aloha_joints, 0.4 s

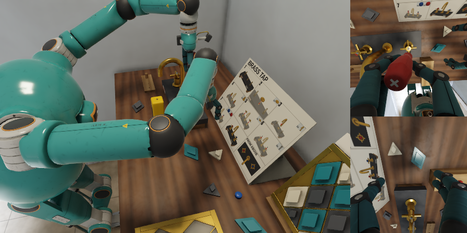R joints 109 44 -68 79 94 -98 -121, 557 -78 153, 0 0 -100, -100 -1 0, 104, tips 0 -61 146, 12 60 147, -12 60 147. L joints 130 49 -84 75 -68 96 -43, 553 89 269, 3 -1 -100, -13 -99 0, 4, tips 0 9 142, 12 -22 147, -12 -3 142. Torso joints 425. Base. Camera 342 -656 692, 15 74 -65, 98 -21 -2
[2.274, 0.855, -1.457, 1.306, -1.195, 1.681, -0.742, 0.03, 0.000, 0.009, 0.142, 0.012, -0.022, 0.147, -0.012, -0.003, 0.142, 1.908, 0.769, -1.179, 1.387, 1.634, -1.705, -2.108, 0.82, 0.000, -0.061, 0.146, 0.012, 0.060, 0.147, -0.012, 0.060, 0.147, 0.425, 0.000, 0.000, 0.000]

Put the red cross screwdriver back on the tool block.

[2.283, 0.887, -1.443, 1.391, -1.189, 1.682, -0.734, 0.00, 0.000, -0.008, 0.134, 0.012, 0.010, 0.133, -0.012, -0.001, 0.141, 1.903, 0.767, -1.181, 1.385, 1.633, -1.702, -2.109, 0.82, 0.000, -0.061, 0.146, 0.012, 0.060, 0.146, -0.012, 0.060, 0.146, 0.425, 0.000, 0.000, 0.001]
